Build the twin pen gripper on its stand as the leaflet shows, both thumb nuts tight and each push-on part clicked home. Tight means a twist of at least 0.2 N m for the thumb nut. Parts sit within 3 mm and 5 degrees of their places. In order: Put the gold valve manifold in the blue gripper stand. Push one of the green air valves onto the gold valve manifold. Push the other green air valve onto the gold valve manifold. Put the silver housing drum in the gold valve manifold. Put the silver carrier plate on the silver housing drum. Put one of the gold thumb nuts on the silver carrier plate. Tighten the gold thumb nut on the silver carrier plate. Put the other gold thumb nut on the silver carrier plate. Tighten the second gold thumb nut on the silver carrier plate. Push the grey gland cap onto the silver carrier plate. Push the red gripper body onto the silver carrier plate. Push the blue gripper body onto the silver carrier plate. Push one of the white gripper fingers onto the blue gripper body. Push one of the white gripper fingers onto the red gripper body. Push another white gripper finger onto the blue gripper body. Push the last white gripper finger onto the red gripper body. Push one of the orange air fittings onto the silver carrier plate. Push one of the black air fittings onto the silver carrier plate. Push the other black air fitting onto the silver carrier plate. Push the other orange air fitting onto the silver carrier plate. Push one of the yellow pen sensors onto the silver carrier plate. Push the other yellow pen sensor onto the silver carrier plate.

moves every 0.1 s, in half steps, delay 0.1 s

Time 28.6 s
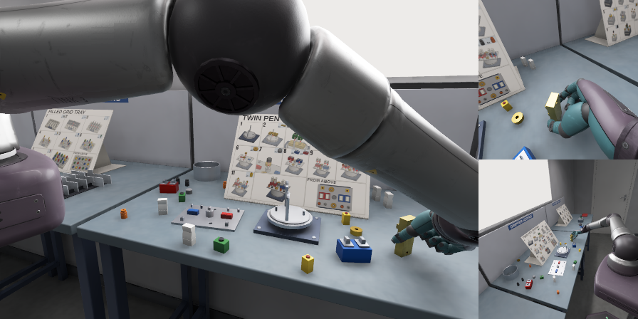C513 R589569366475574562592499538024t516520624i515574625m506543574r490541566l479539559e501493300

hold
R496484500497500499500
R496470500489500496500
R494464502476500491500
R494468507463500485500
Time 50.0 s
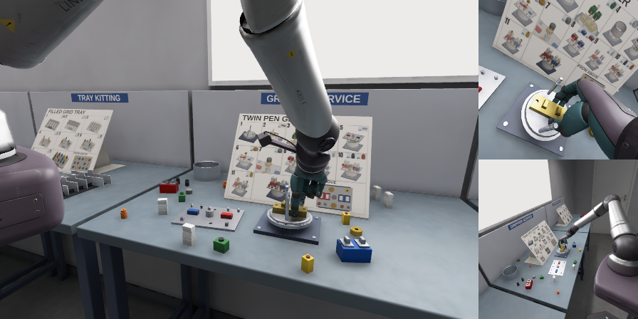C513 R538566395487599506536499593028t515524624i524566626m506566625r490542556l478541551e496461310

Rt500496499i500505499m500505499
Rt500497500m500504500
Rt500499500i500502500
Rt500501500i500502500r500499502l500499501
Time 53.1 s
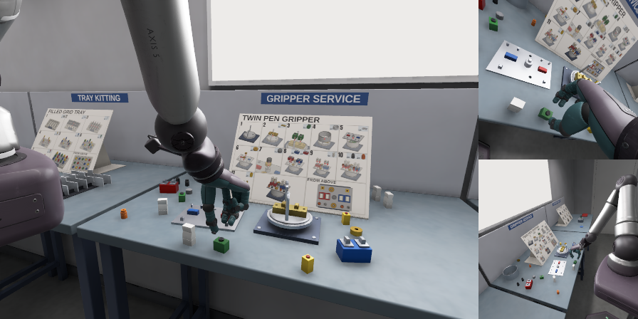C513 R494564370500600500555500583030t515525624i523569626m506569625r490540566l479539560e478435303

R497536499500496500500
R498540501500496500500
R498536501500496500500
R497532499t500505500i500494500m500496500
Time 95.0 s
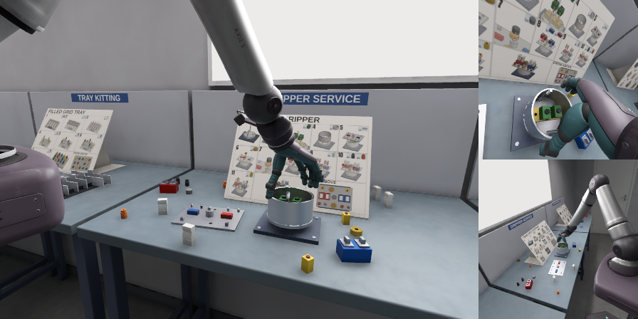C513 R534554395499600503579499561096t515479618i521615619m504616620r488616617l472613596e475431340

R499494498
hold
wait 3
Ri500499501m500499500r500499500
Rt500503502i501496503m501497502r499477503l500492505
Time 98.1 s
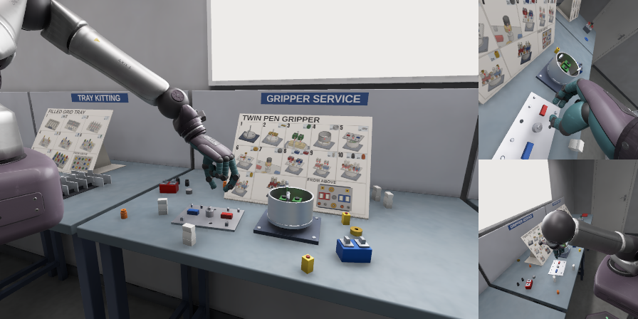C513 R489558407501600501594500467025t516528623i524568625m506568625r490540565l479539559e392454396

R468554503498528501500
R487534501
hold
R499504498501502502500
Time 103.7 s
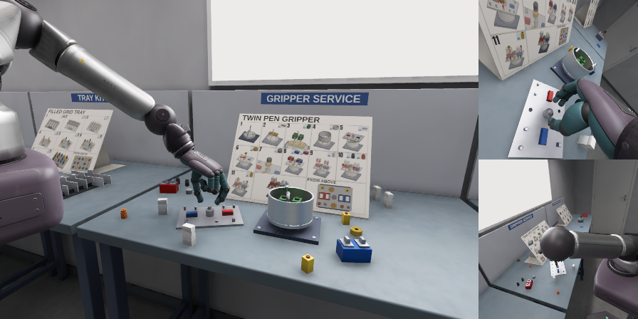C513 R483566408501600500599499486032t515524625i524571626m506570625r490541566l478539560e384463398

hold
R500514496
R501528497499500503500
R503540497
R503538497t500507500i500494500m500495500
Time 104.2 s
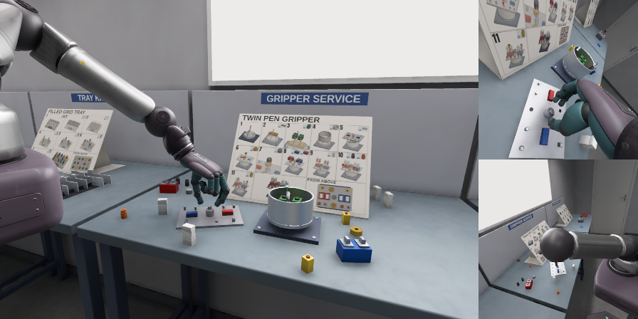C513 R483568408500600500599500486032t515524625i524571626m506570625r490541566l478539560e385465398

R500530496
R499520498t500507499i500494499m500495500
R499512498t500506499i500494499m500495500
R501506497t500501500i500495500m500495500
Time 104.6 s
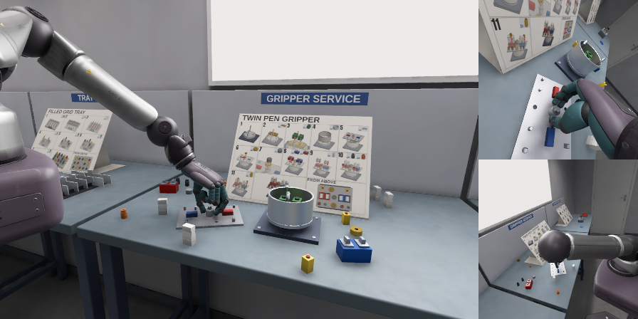C513 R483574408500600500599500486021t515530625i524565625m506566625r490541566l478539560e387467400

Rt500499500m500495500
Rt500501500i499500500m499500500
Rt501511497i499497499m500498499r500500498l501501499
Rt502520494i499493497m500494497r500500497l501500497
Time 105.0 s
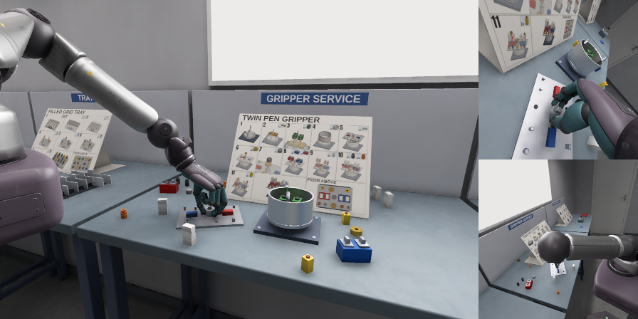C513 R484575408500600500599500486017t515529625i524561626m506562625r490541566l478539560e388468401

Rt502524491i499490496m500490495
Rt502522492i498490496r500500497l501500497
Ri498489496m499489495r500500497l501501497
Rm499490496
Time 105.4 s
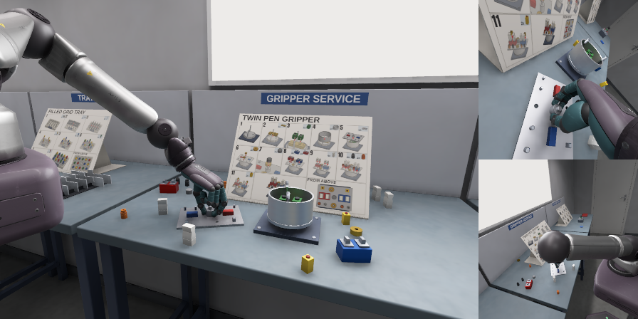C513 R483575408500600500599500486014t515533624i524562625m507561625r491540562l479539556e388468401

R503498497r499500497l500500498
Rl500500498
Rr500500497l500500498
hold
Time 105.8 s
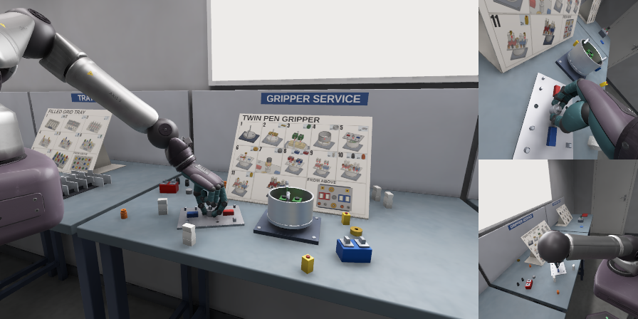C513 R484575408500600500599500486013t515533624i524562625m506561625r490540559l479540553e388468401

Rr500501498l500501499
hold
R501496497
R501492497r500501499l500501499
R501486497
R501478497
R499474498r499501499
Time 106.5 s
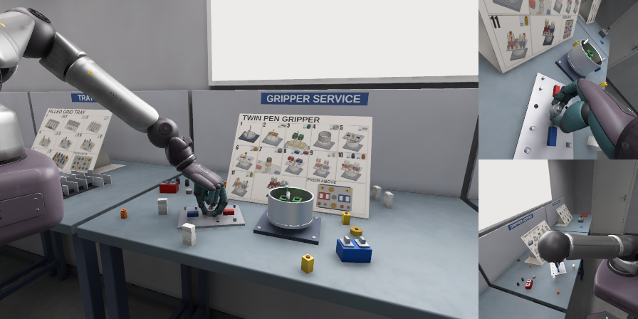C513 R484574408500600500599500486013t515533624i524562625m506561625r490542557l478541551e388467401

R499474498
R499476498
R501484497
hold
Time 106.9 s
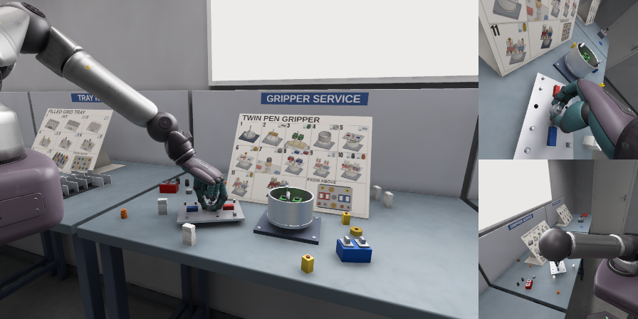C513 R484571408500600500599500486013t515533624i524562625m506561625r490542556l478541551e387465399

hold
hold
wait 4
R498484496500498500500
R498468496500494500500e491482489
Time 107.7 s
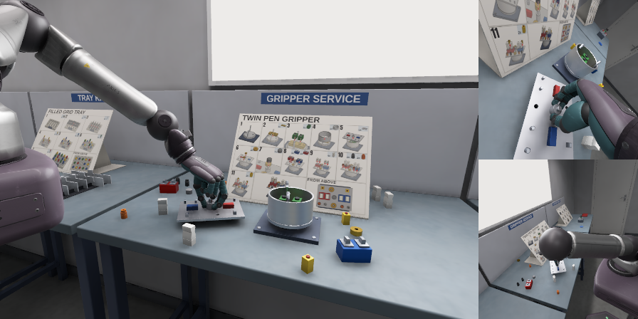C513 R484570408500600500599500486013t515533624i524562625m506561625r490542556l478541551e387465399

R501454497502484499500e507450480
R503448497502472499500e533418471
R507444497500460500500e573378458
R510442493500450500500e607356439
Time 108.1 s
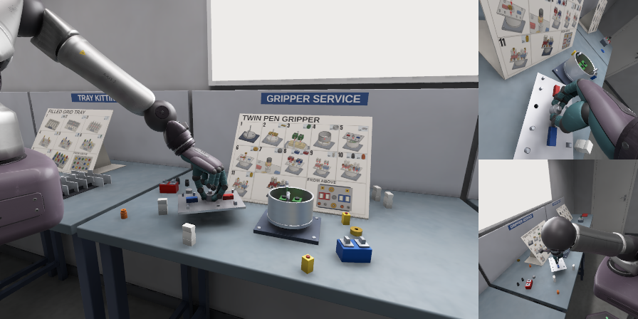C513 R484564408500600500600500494013t515533624i524562625m506561625r490542556l478541551e388457396

R517440493500444500500
R520442491500442500500
R525444492500440500500
R527450493502440499500i497488496r500501500e660406375
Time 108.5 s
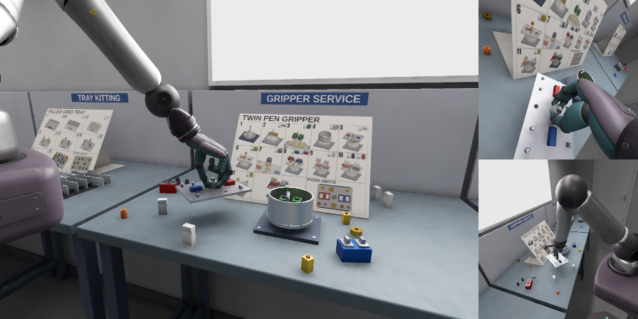C513 R486555407500600499597501525013t515533624i524562625m506561625r490542556l478541551e409433384

R529456492503442501500e646434379
R529462492503446501500e627458385
R529470492503450501500
R529476492502454499500
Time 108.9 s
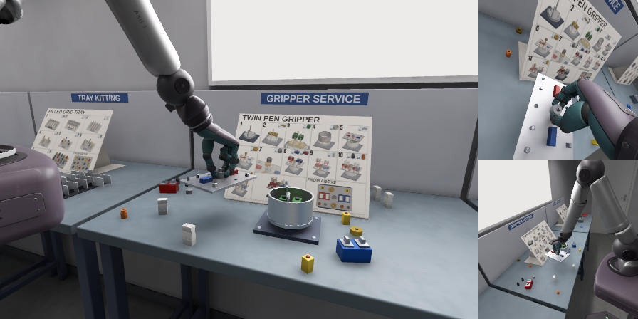C513 R491547406500600499580501559013t515533624i523562625m506561625r490543556l478541551e434419364

R531480491503456501500
R530484489501456502500
R530486489501458502500
R530490489501456502500
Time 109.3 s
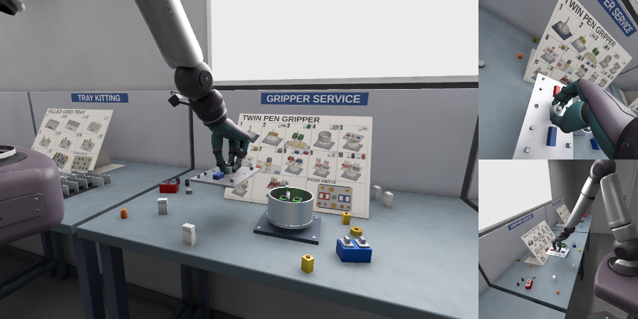C513 R497544405500600499562500579013t515533624i523562625m506561625r490543556l478541551e451418346

R533492490501454502500
R539492490501448502500
R545492487501444502500
R546494487503442501500
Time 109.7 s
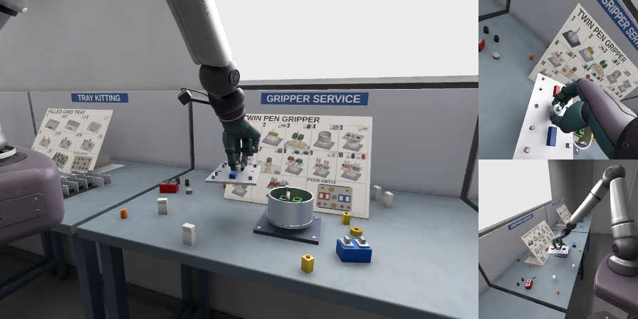C513 R502543404500600499537501593013t515533624i523562625m506561625r490543556l478541551e468424326

R546496487503440501500
R546496487503440501500
R546496487503438501500
R546496487501438502500
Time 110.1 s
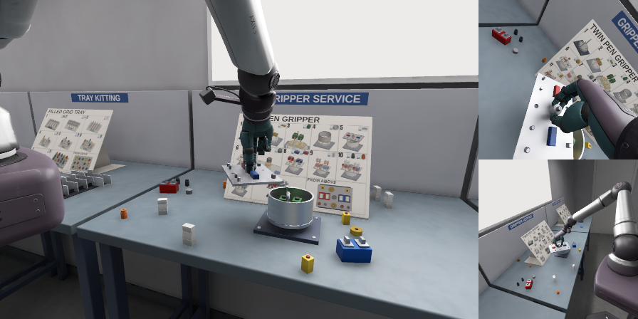C513 R510543402500600499506501600013t515533624i523562625m506561625r490543556l478541551e485443304

R546498487501438502500
R546498487500440500500
R547500488500440500500
R549500488500438500500
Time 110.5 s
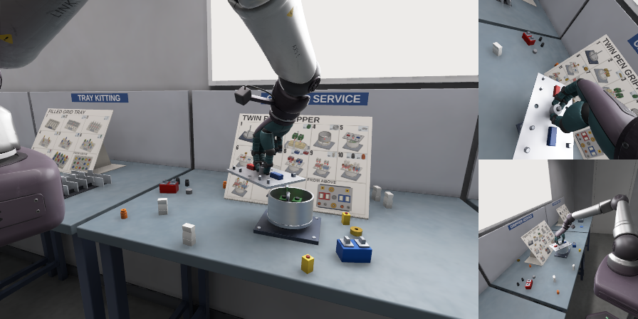C513 R518543399500600500470500595013t515533624i523562625m506561625r490543556l478541551e494462299

R551502487500440500500m500491497
R551502487500442500500
R546504487500450500500
R543506488500456500500
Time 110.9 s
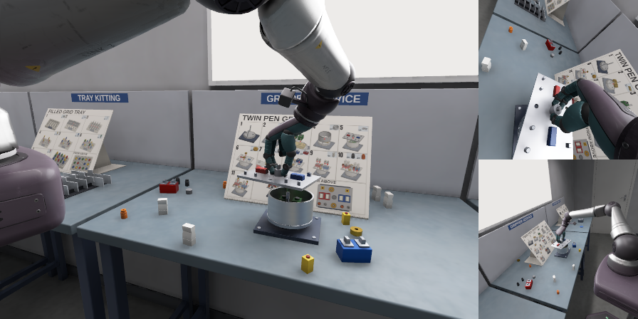C513 R529543397500600500435500576013t515533624i523562625m506561625r490543556l478541551e500473305

R535510489500466500500
R525512492499474498500
R513510494497482499500
hold
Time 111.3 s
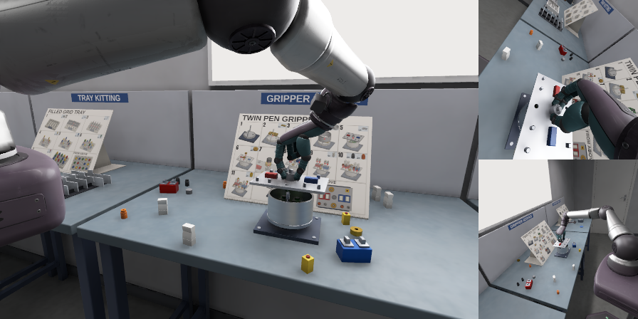C513 R535546395500600501421499562013t515533624i523562625m506561625r490543556l478541551e503479314

R500500500
hold
hold
hold
hold
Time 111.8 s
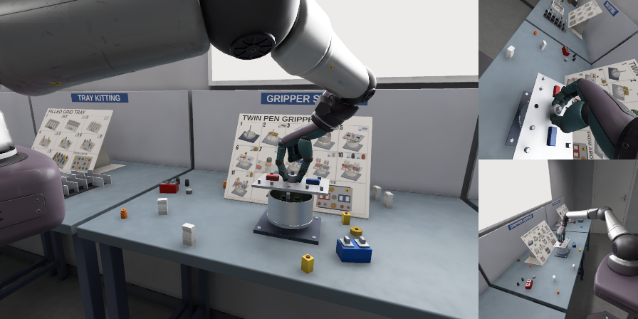C513 R535547395500600500420500559013t515533624i523562625m506561625r490543556l478541551e503480316

R496494500
R494494502
hold
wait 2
R497500499503498501500
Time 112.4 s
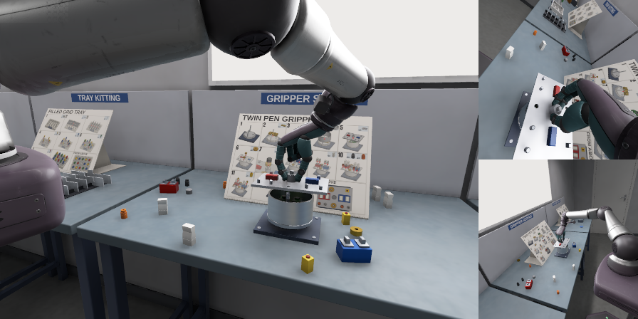C513 R535546395500600500420500559013t515533624i523562625m506561625r490543556l478541551e503479316

R498502501504496500500
R498506501
R498508501
R497508499t501520493m500491496
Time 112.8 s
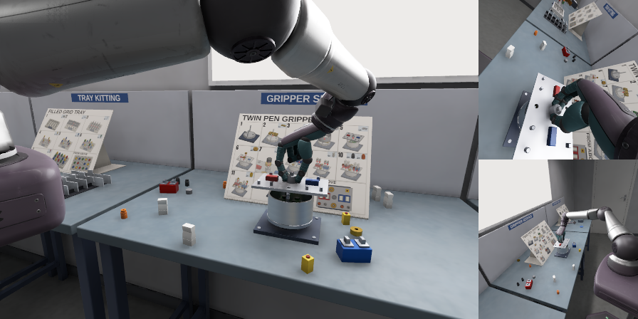C513 R535547396500600502419499558013t515533624i523562625m506561625r490543556l478541551e503480316

R497508499
R497504499
hold
hold
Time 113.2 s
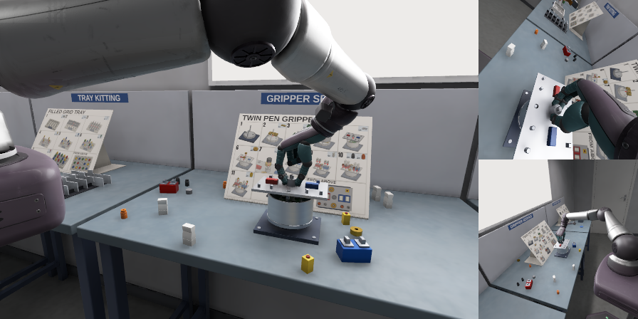C513 R535549396500600502419499558013t515533624i523562625m506561625r490543556l478541551e503481316

hold
R497502499
R497506499
R497512499
R497512499
R496512500
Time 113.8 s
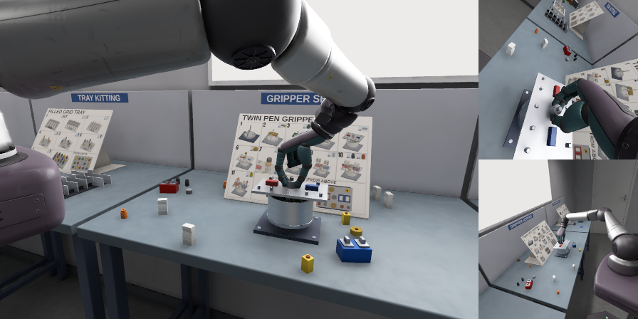C513 R535550396500600502419499558013t515533624i523562625m506561625r490543556l478541551e503482317

R496512500
hold
R497502499
hold
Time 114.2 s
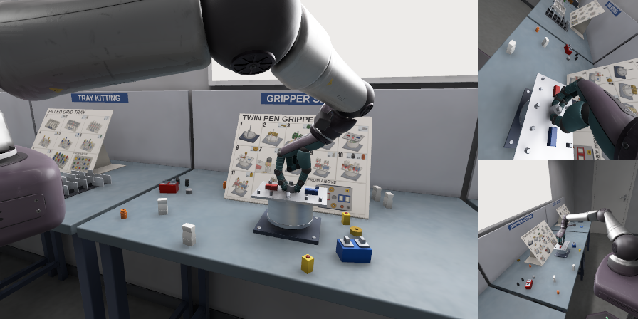C513 R535553396500600502419499558013t514533624i523562625m506561625r490543556l478541551e504483317

hold
R497500499t501511497i499494498m500495498
Rt500499500i500499500m500499500
Rt500498500i500502500m500502500
Rt500496500i500504500m500504500
Rt500495500i500506500m500507500r500499502l500499501
Rt500494500m500506500r500500504l501497503
Rt501494500i500502500m500503500r500499504l501498505
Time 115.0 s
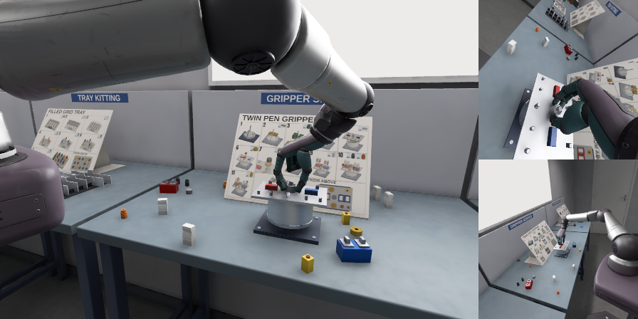C513 R535553396500600502419499558021t514530624i523566625m506565625r490543557l478541551e504483317

hold
Rt501497501r500497504l500500502
Rr500498506l500500504
Rt501505499i500497499m500497499r500499504l500500503
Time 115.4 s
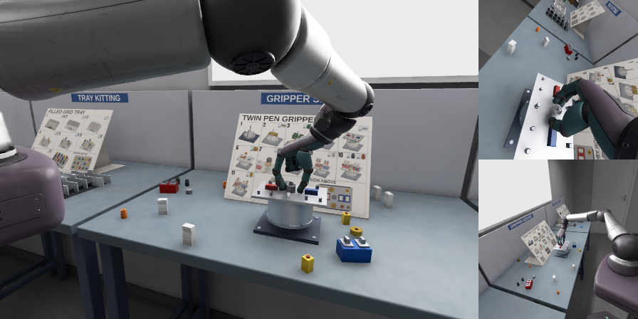C513 R535553396500600501419499558028t515525624i524568625m506568625r490541561l479539556e504483317

Rt501511498i500495499m500495498r500501499l500501500
Rt500501500i500500501m501500500r500500501l500500501
Rt499497501i500502501
Rt499494501m500503501r500500502
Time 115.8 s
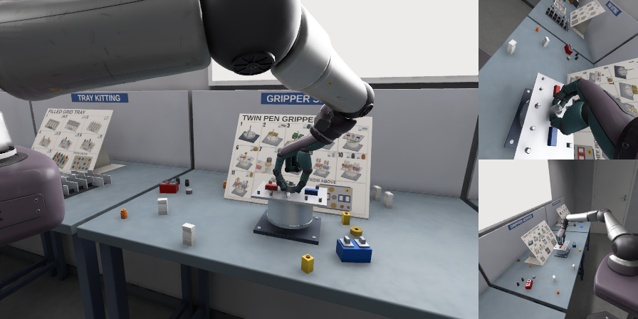C513 R535553396500600501419499558019t516531623i524565625m506565624r490541564l478539558e504483317

Rt499495501i500503500l501500501
hold
Rt500496501
hold
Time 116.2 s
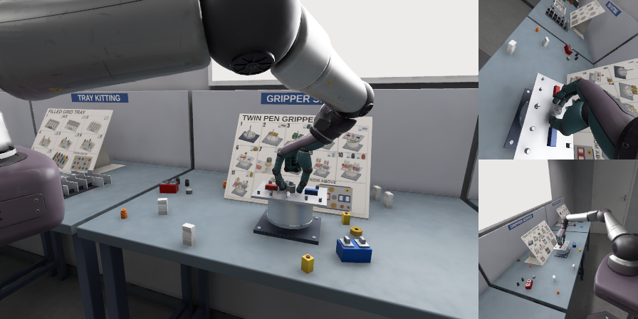C513 R535553396500600501419499558027t515526624i523568625m506568625r490540566l479539560e504483317

Ri500499500
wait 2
R499482498e498498496
R495464498t500493500i500505500m500505500e498486494
R476442499500502500500e494470481
R454436500t500498500
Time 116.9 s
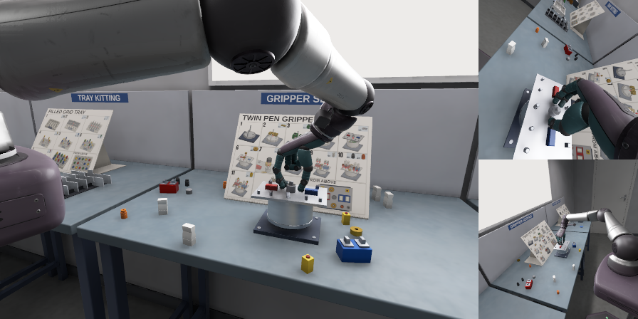C513 R535551396500600502419499558031t515523625i523568625m506569625r490540566l479539560e503483316

R432446503497504499500t500501500
R421462503
R427480503498504501500
R442490501
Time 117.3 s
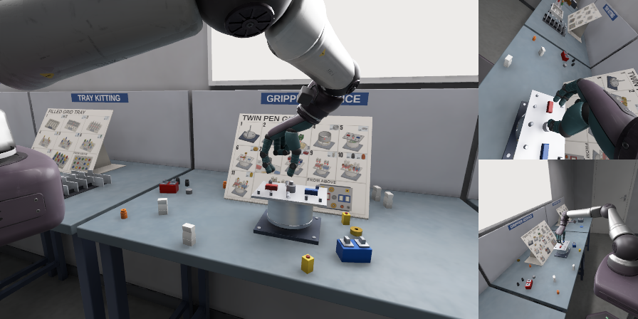C513 R526542396500600500420500560037t515521625i523572625m506573625r490540566l479539560e501475311

R465496500
R482498499
hold
hold
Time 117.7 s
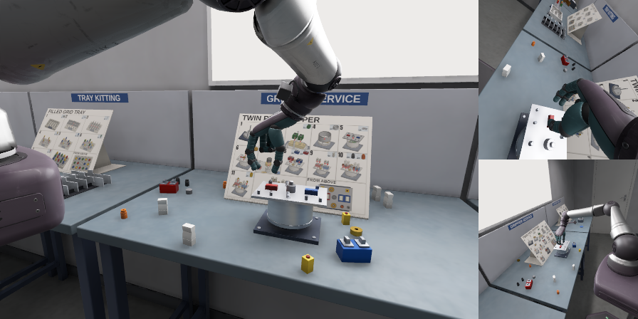C513 R518541396500600500420500560037t515521625i523572625m506573625r490540566l479539560e500472307

hold
B502498500
B507490500
B514479500
B522467500
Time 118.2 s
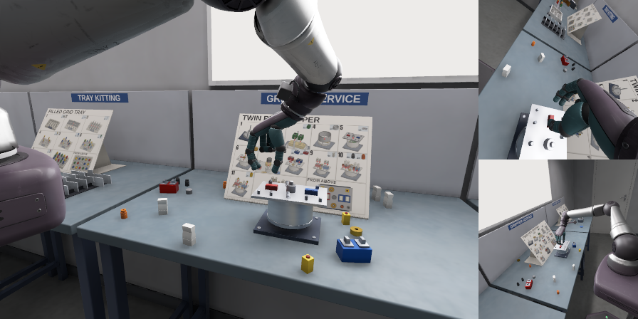C513 R519541396500600500420500560037t515521625i523572625m506573625r490540566l479539560e502472307

B529458500
B534451500
B537447500
B538446500
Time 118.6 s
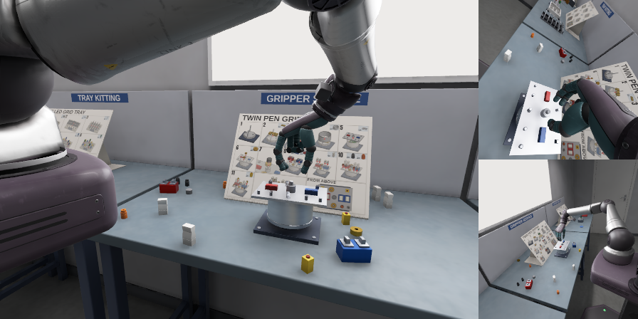C513 R539541395500600500420500560037t515521625i523572625m506573625r490540566l479539560e521472306

B538447500
B535450499
B531455499
B526462500
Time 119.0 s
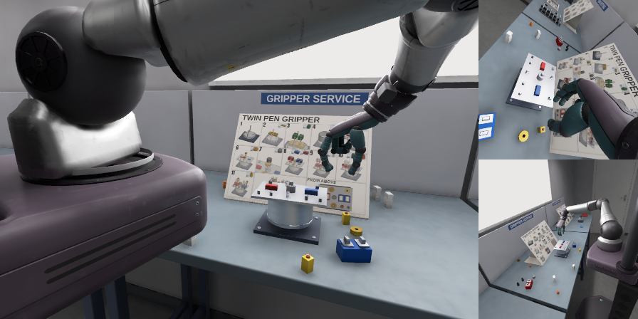C513 R566541394500600500420500560037t515521625i523572625m506573625r490540566l479539560e548472305

B519472500
B511484500
hold
hold
